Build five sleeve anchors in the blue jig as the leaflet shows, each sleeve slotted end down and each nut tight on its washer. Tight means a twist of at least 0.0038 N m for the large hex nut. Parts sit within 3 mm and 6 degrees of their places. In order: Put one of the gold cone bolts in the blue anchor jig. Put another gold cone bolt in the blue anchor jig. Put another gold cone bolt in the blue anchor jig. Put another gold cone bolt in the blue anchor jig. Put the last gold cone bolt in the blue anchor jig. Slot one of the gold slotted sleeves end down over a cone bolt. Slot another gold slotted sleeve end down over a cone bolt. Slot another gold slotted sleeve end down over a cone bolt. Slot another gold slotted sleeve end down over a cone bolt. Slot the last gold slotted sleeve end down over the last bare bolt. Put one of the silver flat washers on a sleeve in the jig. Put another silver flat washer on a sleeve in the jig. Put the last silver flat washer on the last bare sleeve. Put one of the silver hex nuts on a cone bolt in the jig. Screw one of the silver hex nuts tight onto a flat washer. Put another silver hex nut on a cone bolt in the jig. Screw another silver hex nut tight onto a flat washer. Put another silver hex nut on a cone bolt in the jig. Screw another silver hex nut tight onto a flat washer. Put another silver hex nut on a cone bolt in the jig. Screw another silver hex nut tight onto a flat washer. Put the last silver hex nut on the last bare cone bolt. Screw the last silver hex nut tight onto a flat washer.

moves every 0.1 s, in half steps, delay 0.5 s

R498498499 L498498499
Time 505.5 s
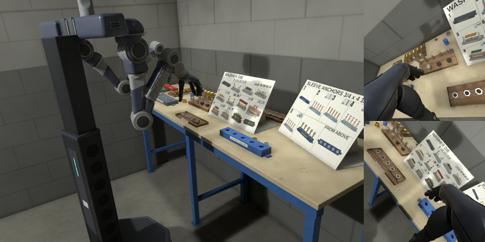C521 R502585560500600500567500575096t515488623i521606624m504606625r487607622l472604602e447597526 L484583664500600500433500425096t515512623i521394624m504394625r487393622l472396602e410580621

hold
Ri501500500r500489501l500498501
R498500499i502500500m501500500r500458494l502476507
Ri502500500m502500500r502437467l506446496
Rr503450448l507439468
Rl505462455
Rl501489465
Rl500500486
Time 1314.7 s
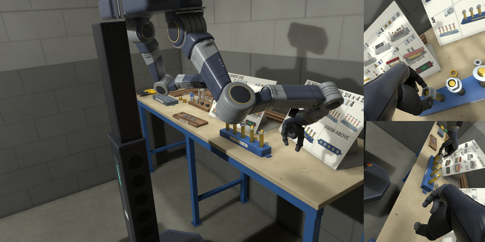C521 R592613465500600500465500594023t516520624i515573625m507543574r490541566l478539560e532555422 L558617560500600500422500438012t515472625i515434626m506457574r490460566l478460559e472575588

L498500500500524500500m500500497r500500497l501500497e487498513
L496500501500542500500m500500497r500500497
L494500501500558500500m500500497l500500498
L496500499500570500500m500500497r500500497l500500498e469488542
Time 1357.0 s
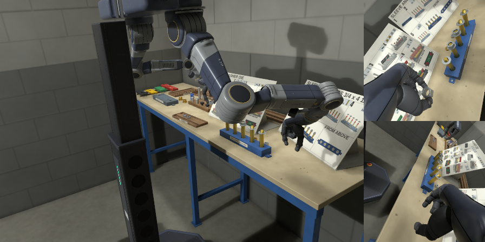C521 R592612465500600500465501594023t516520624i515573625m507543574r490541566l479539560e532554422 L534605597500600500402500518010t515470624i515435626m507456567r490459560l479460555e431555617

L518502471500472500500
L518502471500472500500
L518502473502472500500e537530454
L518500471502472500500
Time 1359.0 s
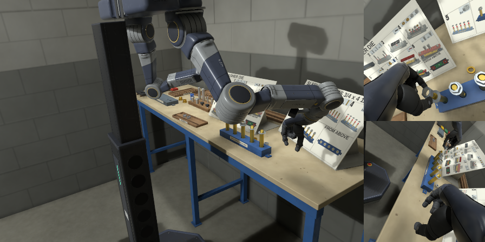C521 R592612465500600500465500594023t516520624i515573625m507543574r490541566l479539560e532555422 L551609572500600501422500438009t515470624i515435626m507456567r490459560l479460555e460578586

L494498501
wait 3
L496502501
L497504503
L497508503
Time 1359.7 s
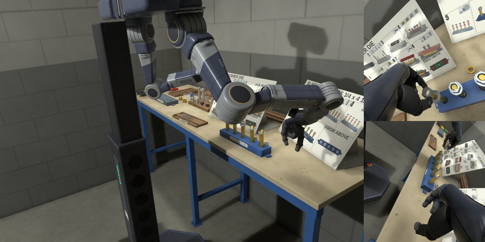C521 R592612465500600500465500594023t516520624i515573625m507543574r490541566l479539560e532555422 L551609573500600500422500438009t515470624i515435626m507456567r490459560l479460555e459578585

L496510501
L496512501
L496514501
L497514503
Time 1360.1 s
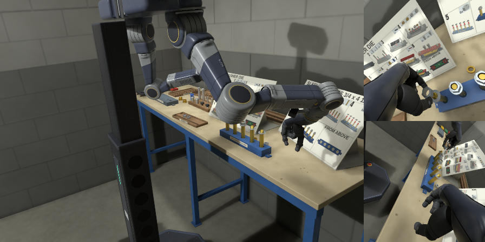C521 R592612465500600500465500594023t516520624i515573625m507543574r490541566l479539560e532555422 L551610573500600500421500438009t515470624i515435626m507456567r490459560l479460555e459578585

L497510503t501496500m500500501
L496508501
L496506501
L496506501
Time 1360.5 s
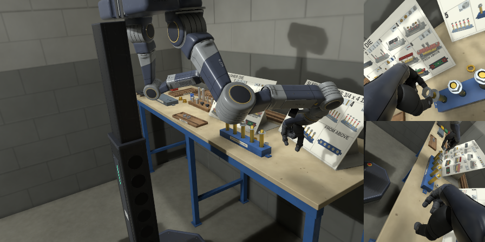C521 R592612465500600500465500594023t516520624i515573625m507543574r490541566l479539560e532555422 L551612573500600501421500438009t515470624i515435626m507456567r490459560l479460555e458579584

L496504501
L496502501
hold
L498502500
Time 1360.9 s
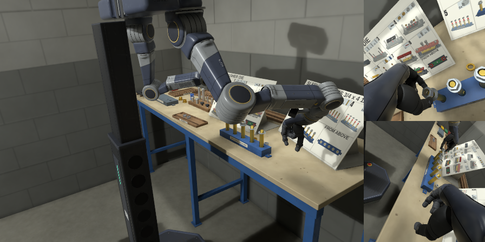C521 R592612465500600500465500594023t516520624i515573625m507543574r490541566l479539560e532555422 L551615573500600500421500438010t515471625i515435626m507456568r490459560l479460555e456579583

hold
hold
hold
L496500501500518500500t501494498i501506498m499500499e486498503
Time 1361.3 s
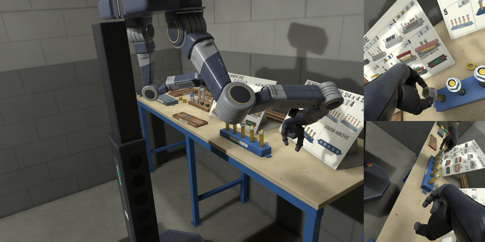C521 R592612465500600500465500594023t516520624i515573625m507543574r490541566l479539560e532555422 L551616573500600501421500438009t515470625i515435626m507456568r490459560l479460555e456579582

L496500501500540500500i501507498r500500499l500499499
L496500501500556500500t501493498i501508498m500499498r500499498l500499498e471494523
L498500500500568500500t500495499i500505499
L496500501498578500500t500494499
L496502501498584500500t500495499l500500501
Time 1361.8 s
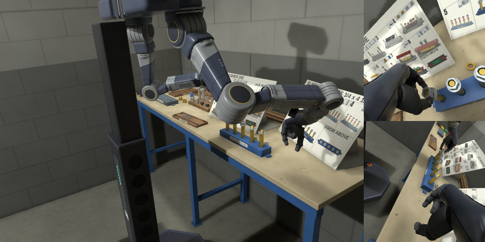C521 R592612465500600500465500594023t516520624i515573625m507543574r490541566l479539560e532555422 L551616573500600501421500438009t515470625i515435626m507456568r490459560l479460555e456579582

L496502501498586500500t501494499r500500501
L496500501498586500500t501494498i501507498
L496500501498586500500t501493498m500500499r500500499l500500499
L499500502498586500500t500492498i501508498m500500498
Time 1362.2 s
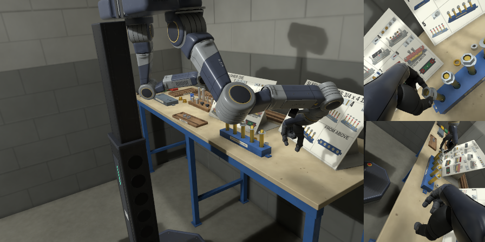C521 R592612465500600500465500594023t516520624i515573625m507543574r490541566l479539560e532555422 L551616573500600501402500482010t515470624i515436625m507456566r490458558l478459553e451575594

L500500502500586500500r500499498l500499498
L500500500500586500500m500500498r500499498
L500500498498588500500
L497498497498588500500
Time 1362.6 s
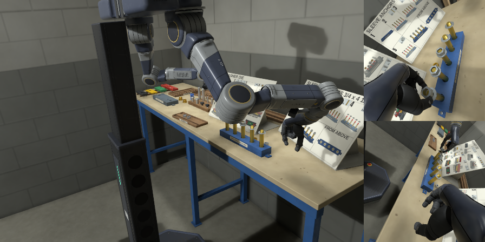C521 R592612465500600500465501594023t516520624i515573625m507543574r490541566l479539560e532555422 L550616573499600501408499538010t515470624i515436625m507455566r490458559l478459554e455563613

L497498497498588500500
L500500498499586502500e594470472
L500500498500584502500
L498500499500582500500
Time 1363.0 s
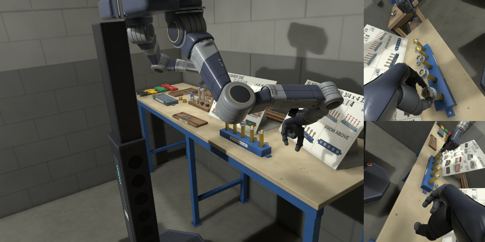C521 R592612465500600500465501594023t516520624i515573625m507543574r490541566l479539560e532555422 L550616574500600502450498587009t515470624i515436625m507455564r490457557l478458552e469551622

L498500499500572500500
L498500500500562500500e559476462
L496500501500552500500
L496500501500540500500t501495499i501506499
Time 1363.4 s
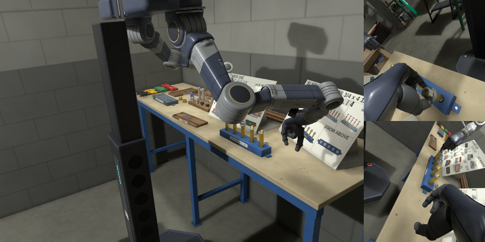C521 R592612465500600500465501594023t516520624i515573625m507543574r490541566l479539560e532554422 L550616573500600500514500599009t515470624i515436625m507455563r490457556l478458551e487546618

L496500501500522500500t501497499i501504499m500500502r500501501l501501501
L496500501500508500500m500500503r500501503l501501502
Lt500496499m500500504r500501503
Ll500501502
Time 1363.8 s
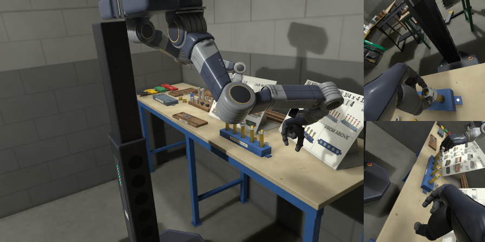C521 R592613465500600500465500594023t516520624i515573625m507543574r490541566l479539560e532555422 L551616573500600500568500573009t515470624i515436625m507455563r490457556l478458551e504540608

Lt500497500i500503500
Lt500499500i500501500m500500499l500500499
Lt500501500i500499500m500500498r500500499
Lt500502500i500498500
